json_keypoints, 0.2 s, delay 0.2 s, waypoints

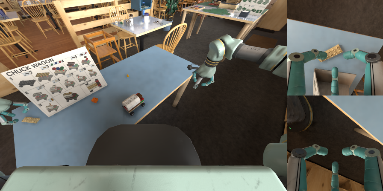R 535 -344 849, 0 0 -100, 73 -69 0, 40, tips 0 -28 133, 24 14 133, -25 14 133. L 351 728 772, 0 0 -100, 10 99 0, 46, tips 0 31 133, 27 -15 133, -26 -16 133. Base. Head 0 52. Camera 100 1 1288, 62 0 -79, 0 -100 0
{"right": {"points": [534.9, -344.0, 969.4, 513.2, -323.4, 849.3, 557.1, -364.7, 849.5], "thumb": [0.0, -28.4, 133.3], "index": [24.0, 13.9, 132.9], "middle": [-24.6, 14.1, 132.9]}, "left": {"points": [351.4, 728.2, 891.6, 354.6, 760.6, 771.5, 347.8, 695.3, 771.6], "thumb": [0.0, 31.0, 133.0], "index": [26.6, -15.2, 132.7], "middle": [-26.5, -15.8, 132.6]}, "base": [0.0, 0.0, 0.000], "head": [-0.001, 0.901]}

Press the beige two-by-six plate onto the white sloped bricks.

{"right": {"points": [534.9, -344.7, 969.2, 513.4, -324.3, 849.1, 556.8, -365.2, 849.2], "thumb": [0.0, -27.9, 133.4], "index": [24.2, 13.8, 132.8], "middle": [-23.9, 13.8, 133.2]}, "left": {"points": [350.4, 727.9, 866.2, 354.2, 760.4, 746.2, 346.4, 695.4, 746.2], "thumb": [0.0, 30.8, 132.9], "index": [26.6, -15.2, 133.0], "middle": [-26.6, -15.9, 132.6]}, "base": [-0.1, 0.1, 0.000], "head": [0.002, 0.900]}
